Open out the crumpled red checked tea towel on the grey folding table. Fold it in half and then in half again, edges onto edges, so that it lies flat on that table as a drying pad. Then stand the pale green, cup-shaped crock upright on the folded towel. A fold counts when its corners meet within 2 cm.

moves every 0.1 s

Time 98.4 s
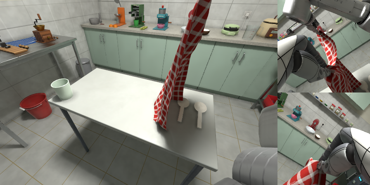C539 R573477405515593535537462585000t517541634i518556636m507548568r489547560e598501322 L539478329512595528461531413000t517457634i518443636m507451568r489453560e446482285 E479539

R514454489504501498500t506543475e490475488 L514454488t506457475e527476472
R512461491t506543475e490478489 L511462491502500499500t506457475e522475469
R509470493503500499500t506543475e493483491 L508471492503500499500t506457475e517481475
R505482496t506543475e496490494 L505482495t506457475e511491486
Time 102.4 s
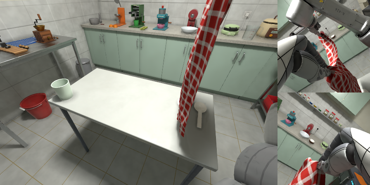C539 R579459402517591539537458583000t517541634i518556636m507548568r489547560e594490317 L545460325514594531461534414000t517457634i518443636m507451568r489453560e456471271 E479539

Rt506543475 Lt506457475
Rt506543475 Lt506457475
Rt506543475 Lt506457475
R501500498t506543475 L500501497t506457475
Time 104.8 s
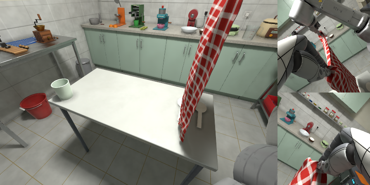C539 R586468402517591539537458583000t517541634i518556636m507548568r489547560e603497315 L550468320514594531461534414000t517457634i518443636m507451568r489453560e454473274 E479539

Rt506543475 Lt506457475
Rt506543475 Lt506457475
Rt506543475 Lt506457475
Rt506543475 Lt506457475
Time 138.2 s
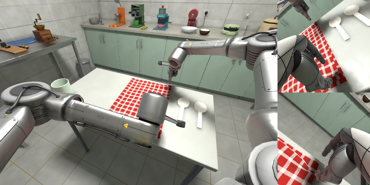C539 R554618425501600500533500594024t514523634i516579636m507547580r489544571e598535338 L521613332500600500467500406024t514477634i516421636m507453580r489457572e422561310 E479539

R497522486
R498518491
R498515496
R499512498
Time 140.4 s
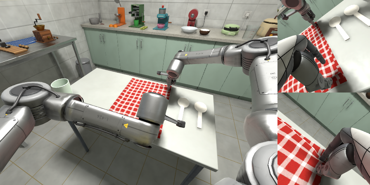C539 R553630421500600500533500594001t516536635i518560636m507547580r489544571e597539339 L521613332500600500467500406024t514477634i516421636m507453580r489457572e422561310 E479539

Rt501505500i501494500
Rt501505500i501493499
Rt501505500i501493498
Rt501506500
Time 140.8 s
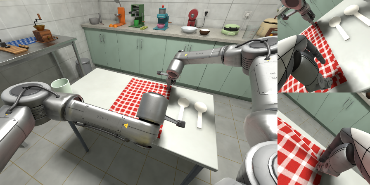C539 R553630421500600500533500594000t517539635i518556636m507547580r489544571e597539339 L521613332500600500467500406024t514477634i516421636m507453580r489457572e422561310 E479539

R499498499t501507499
R499495499t501506498
R499492498t502512496i502489496m500500498r500500498
R499487498t502517494i503483494m500500496r500500497
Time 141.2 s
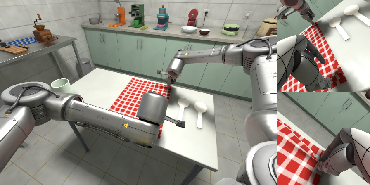C539 R553628421500600500533500594000t517540635i518556636m507547579r489544570e597539339 L521613332500600500467500406024t514477634i516421636m507453580r489457572e422561310 E479539

R498484497t502519494i503483493r500500497
R497484497t502518494m500500497r500500497
R497486497t502518494i499483493m500500497r500500497
R497488497t502517494m500500497r500500497
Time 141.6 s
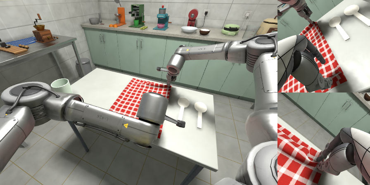C539 R552623421500600500533500594000t517541635i524555636m507547574r489544566e598536338 L521613332500600500467500406024t514477634i516421636m507453580r489457572e422561310 E479539

R498491497t502517494m500500497r500500497e498495500
Rt502517494m500500497r500501497
R499497499t502518494m500500497r500501497
Rt502518494m500500497r500501497
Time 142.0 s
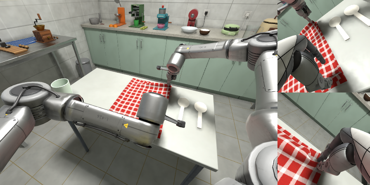C539 R552621421500600500533500594000t517541635i522556636m507547571r489545562e598534338 L521613332500600500467500406024t514477634i516421636m507453580r489457572e422561310 E479539

Rt502518494m500501497r500501498
Rt502518494
Rt502518494r500502499
Rt502518494
Rt501513495i498487495m500500501r500500501
Rt499499498i497502499m500499506r500498505
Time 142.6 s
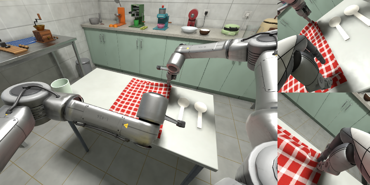C539 R552621421500600500533500594000t517541635i521556636m507548568r489547560e598534338 L521613332500600500467500406024t514477634i516421636m507453580r489457572e422561310 E479539

Rt497486499i496521501r500496508
Rt497484499i497523500m500498509r500497508
Ri497522499m500500507r500499506
Rt499493500i499509498m500500502
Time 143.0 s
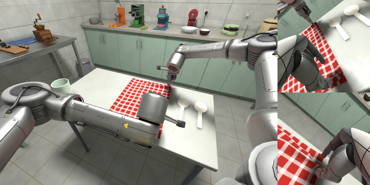C539 R552621421500600500533500594020t514525634i517576636m507546578r489543570e598534338 L521613332500600500467500406024t514477634i516421636m507453580r489457572e422561310 E479539

Rm500501502
Rr500500501
hold
hold
R500498500
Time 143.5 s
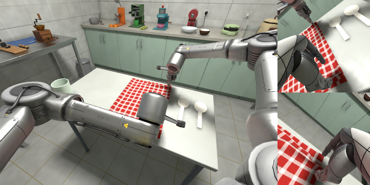C539 R552621420500600500533500594023t514523634i517579635m507547580r489543571e598534338 L521613332500600500467500406024t514477634i516421636m507453580r489457572e422561310 E479539

hold
R500498500
hold
R500498500
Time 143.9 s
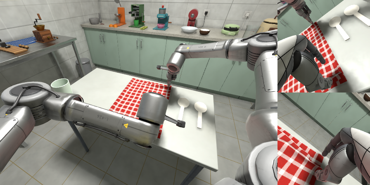C539 R552621421500600500533500594023t514523634i517579635m507547580r489543571e598535338 L521613332500600500467500406024t514477634i516421636m507453580r489457572e422561310 E479539

R500498501
R500497501
R500495500
R500490500
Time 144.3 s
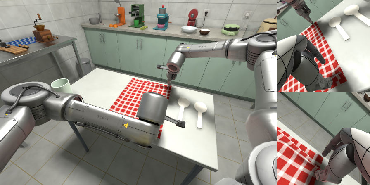C539 R552620422501600500533500594023t514523634i517579635m507547580r489543571e598534338 L521613332500600500467500406024t514477634i516421636m507453580r489457572e422561310 E479539

R500485501
R500483501
R500485501
R500490500
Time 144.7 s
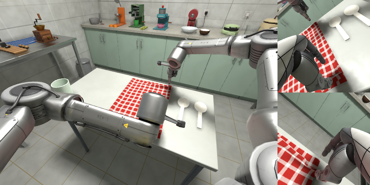C539 R552615423500600500533500594023t514523634i517579635m507547580r489543571e599532337 L521613332500600500467500406024t514477634i516421636m507453580r489457572e422561310 E479539

hold
hold
R502500497500499504500
R504501495501499507500
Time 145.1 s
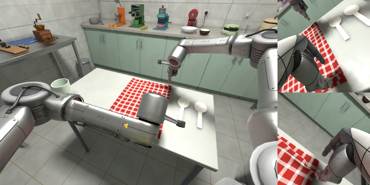C539 R553614423498600500532501595023t514523634i517579635m507547580r489543571e600532336 L521613332500600500467500406024t514477634i516421636m507453580r489457572e422561310 E479539

R507502492502499511500
R508503490502499515500 L500498498
R510503490502499517500
R511503490502499517500
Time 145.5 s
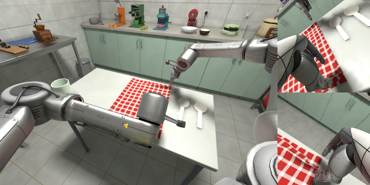C539 R555615420480598503531504595023t514523634i517579635m507547580r489543571e609534330 L521613332500600500467500406024t514477634i516421636m507453580r489457572e422561310 E479539

R510504489503498518500
R510505489503498518500
R510505489502498518500
R510505489502498518500
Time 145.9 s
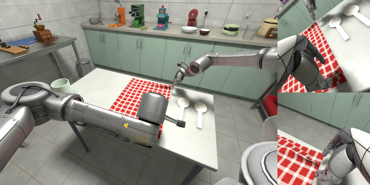C539 R558617416456590505526508596023t514523634i517579635m507547580r489543571e618538321 L520613332500600500467500406024t514477634i516421636m507453580r489457572e422561310 E479539

R510504490503499519500
R510505490503499519500
R509505490503499517500
R509506491503499516500
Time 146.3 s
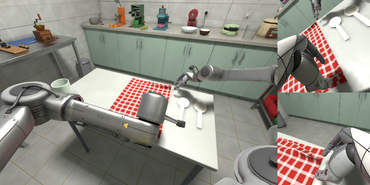C539 R561619412436576506522511597023t514523634i517579635m507547580r489543571e626546313 L520613332500600500467500406024t514477634i516421636m507453580r489457572e422561310 E479539

R507507492503500514500
R505509494502500512500
R501511496502500509500
R498514497e501540495
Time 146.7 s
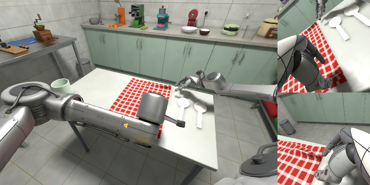C539 R563622410424565508519511597023t514523634i517579635m507547580r489543571e631561306 L520613332500600500467500406024t514477634i516421636m507453580r489457572e422561310 E479539

R495515499e498529498
R494515499e496524501
R495512500e496519501
R497509499e496515502
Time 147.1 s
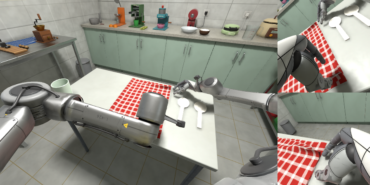C539 R561629410423564508520511597023t514523634i517579635m507547580r489543571e631571306 L520613332500600500467500406024t514477634i516421636m507453580r489457572e422561310 E479539

R498503499
R499500499
R499499499500500500500
hold
hold
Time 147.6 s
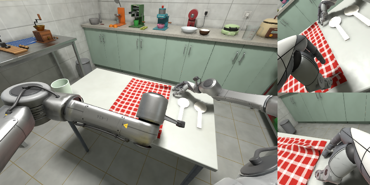C539 R561631410423563508519511597023t514523634i517579635m507547580r489543571e630573306 L520613332500600500467500406024t514477634i516421636m507453580r489457572e422561310 E479539

R498498499
R496498499
R494499499e497507503
R492500499e496508504
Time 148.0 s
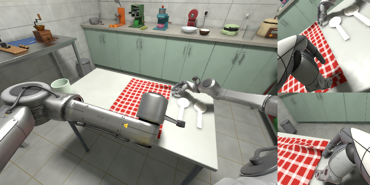C539 R559630410423563508520511597023t514523634i517579635m507547580r489543571e630573306 L520613332500600500467500406024t514477634i516421636m507453580r489457572e422561310 E479539

R492500500e496507504
R491498501e495504506
R491499501e495504506
R491498501e495504506
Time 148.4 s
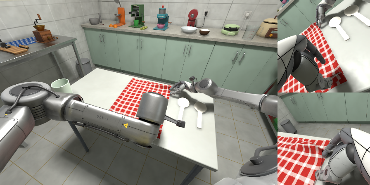C539 R555631411423563508519511597023t514523634i517579635m507547580r489543571e629574308 L520613332500600500467500406024t514477634i516421636m507453580r489457572e422561310 E479539

R491498501e495505506
R491498501
R493498501
R494498501
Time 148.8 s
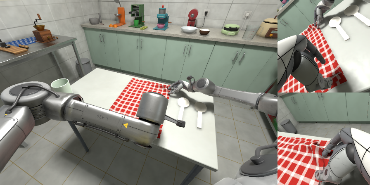C539 R552630412423563508520511597023t514523634i517579635m507547580r489543571e627574310 L520613332500600500467500406024t514477634i516421636m507453580r489457572e422561310 E479539

hold
hold
hold
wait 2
R501496498
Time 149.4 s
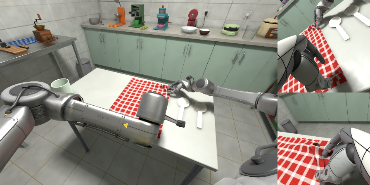C539 R552630412423563508519511597023t514523634i517579635m507547580r489543571e627574310 L520613332500600500467500406024t514477634i516421636m507453580r489457572e422561310 E479539

R502493498
R503489499500500497500
R503487500499500494500
R501486503499501490500
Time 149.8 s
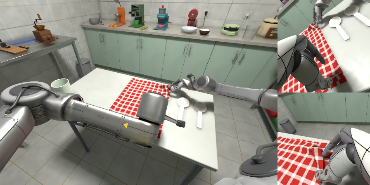C539 R553627412426566508520511597023t514523634i517579635m507547580r489543571e627568311 L520613332500600500467500406024t514477634i516421636m507453580r489457572e422561310 E479539

R499487505498501486500
R498487508497501483500
R498488509497502482500
R498488509498502481500
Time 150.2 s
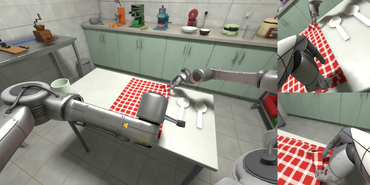C539 R553623416442581507524510597023t514523634i517579635m507547580r489543571e623554319 L520613332500600500467500406024t514477634i516421636m507453580r489457572e422561310 E479539

R497488508498501481500
R496488509497501481500
R495490509497502480500
R495490509497502480500e475492523
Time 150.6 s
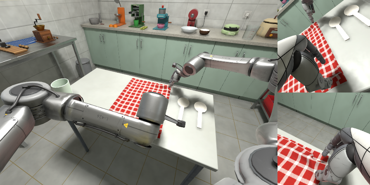C539 R554620420465594505529506596023t514523634i517579635m507547580r489543571e616549326 L520613332500600500467500406024t514477634i516421636m507453580r489457572e422561310 E479539

R495489508497501481500
R495490508497501482500
R495492507498501482500
R495493506498501485500
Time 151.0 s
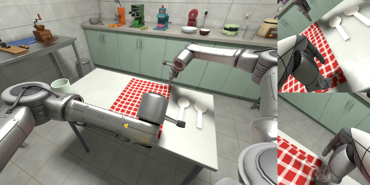C539 R554617424490600502532501595023t514523634i517579635m507547580r489543571e606546334 L520613332500600500467500406024t514477634i516421636m507453580r489457572e422561310 E479539

R495495503498501489500
R497497500
hold
hold
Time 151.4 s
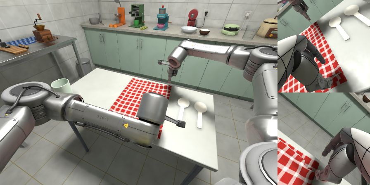C539 R553615425500600500533500594023t514523634i517579635m507547580r489543571e602545337 L521613332500600500467500406024t514477634i516421636m507453580r489457572e422561310 E479539

hold
hold
R499499499
R499501497498500500500 L500503501
R498506495494500502500 L501509505
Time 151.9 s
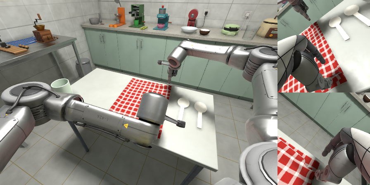C539 R553616425500600499533501594023t514523634i517579635m507547580r489543571e602546337 L521614332500600500467500406024t514477634i516421636m507453580r489457572e422562310 E479539

R497512492491500503500 L503517510
R497516490488500504500 L504522513
R497517490489500504500 L503523511
R497515491492500503500 L502520507
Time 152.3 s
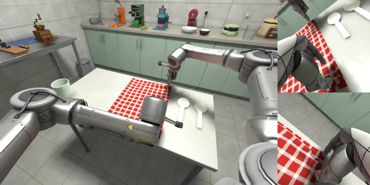C539 R552623421494599484532517593023t514523634i517579635m507547580r489543571e600549338 L522622337500600500467500406024t514477634i516421636m507453580r489457572e424567310 E479539

R498512493 L500516502
R498510495 L500513499
R499510495500500500500 L500512499
R499509496 L499511499
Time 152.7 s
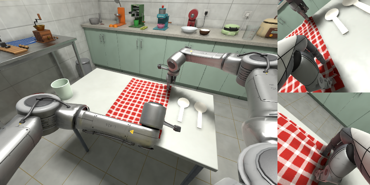C539 R551628419493598481532521592023t514523634i517579635m507547580r489543571e600552338 L522629338500600500467500406024t514477634i516421636m507453580r489457572e425572309 E479539

R499506498 L499508499e500504499
R499503498 L500506499e501502500
R499501498 L500504498
L499504498
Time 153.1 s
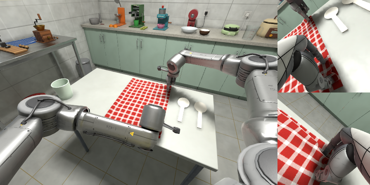C539 R551630419493598481532520592023t514523634i517578635m507547580r489543571e600553339 L523631338500600501467501405024t514477634i516422635m507453580r489457572e425572309 E479539

Lt500499501
Ri499500501
hold
R500500500
R500501500
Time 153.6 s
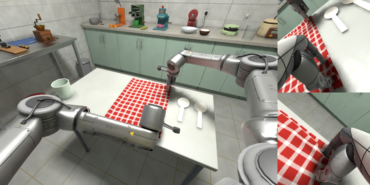C539 R551630419493598481532520593023t514523634i516577636m507547580r489543571e600553339 L523631338500600501467501405023t514476635i516421636m507453580r489457572e425572309 E479539

R501501501 Li500501500
R502501503i500501500
R502501504
R501501504i500503500 Lt500500499
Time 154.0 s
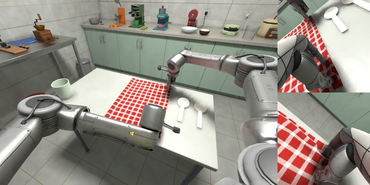C539 R552630421493598481532520593022t514523634i516575635m507547580r489543571e599553339 L523631338500600501467501405023t514476635i516422636m507453580r489457572e425572309 E479539

R502500504
R502500504i500505501
R502500504i500506501 Li500501500
R502500504
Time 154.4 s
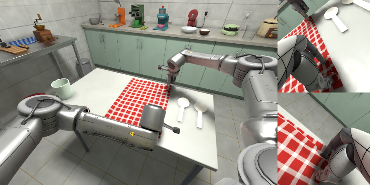C539 R552630423493598481532521592022t514523634i517575635m507547580r489543571e598554340 L523631339500600501467501405024t514477634i516422635m507453580r489457572e425572309 E479539

R502500505i499507501
R502500504i499508501
R502500504 Li500502500
R501500503i499508501 Lt500499501
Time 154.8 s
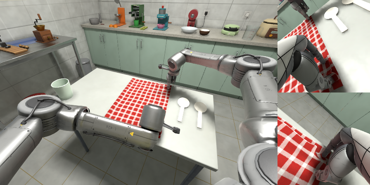C539 R553630425493598481532521592022t514523634i517576635m507547580r489543571e598554341 L523631339500600501467501406024t514477634i516422635m507453580r489457572e425572309 E479539

R501501502i499508501
hold
Ri499508501 Li501502500
Ri499509501
hold
Lt499503500i500499500
L499504498t499507500i500495500
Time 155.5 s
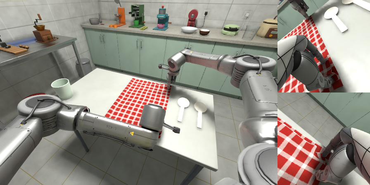C539 R553630425493598481532520593023t514523634i516577636m507547580r489543571e597554341 L523631339500600501467501405024t514477634i516421635m507453580r489457572e425572310 E479539

Ri499509500 L499504497t498511499i500491499
L499504496t498512499i500490499
Ri499509500 L498504496t498512499i500490500
L498503496t498511500i500491501
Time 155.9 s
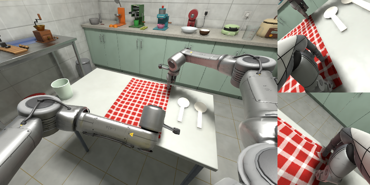C539 R553630425493598481532520593023t514523634i516579635m507547580r489543571e597554341 L522631338500600501467501406037t513486633i517414634m507453580r489457572e425573309 E479539

L498503496
L499503497
Ri500507501 L499503497t500497500i500500501
Ri500506501 Lt501480499i501516499m500500498r500499498
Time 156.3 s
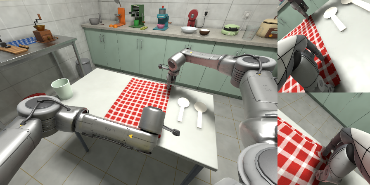C539 R553630425493598481532520593024t514523634i516580635m507547580r489543571e597554341 L522631337500600501467501406043t512490634i516409636m507453580r489457572e424573309 E479539

L498503498t503464495i503533494m500500496r500500497
Ri500505501 Lt504454487i505547486r500500497
Lt503467489i505538487m500500497r500500497
Lt500486496i503516495m500500497r500500497
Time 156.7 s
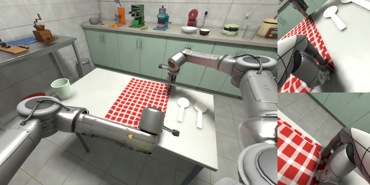C539 R553630425493598481532520593024t514523634i516579635m507547580r489543571e597554341 L522632336500600501467501406000t518457629i518439630m507453576r489457568e424573309 E479539

L500500498t498496500i501507499m500500497r500500497
Lt498501502i500502501m500500497r500500497
R500500499 L500500498t498504502i500499501m500500497r500499497
R500497499i499505502 L500497498t498506502i499497502m500500497r500499497
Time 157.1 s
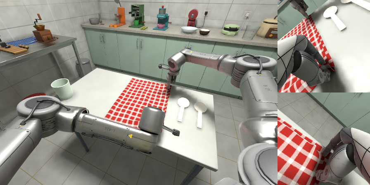C539 R553629425493598481532520593024t514523634i516579635m507547580r489543571e597554341 L522631336500600500467500405000t517460632i518437633m507453572r489456564e424573309 E479539

R500492499 L499493498t498507502i499495502m500500497r500499497
R499486499 L499487499t498506501i499495501m500499498r500499498
R499482499501500500500i500499500 L499482499i500497501m500500501r500499501
R498479499504500499500i500495499 L499478498t499507501i499493501m500501509r500500508
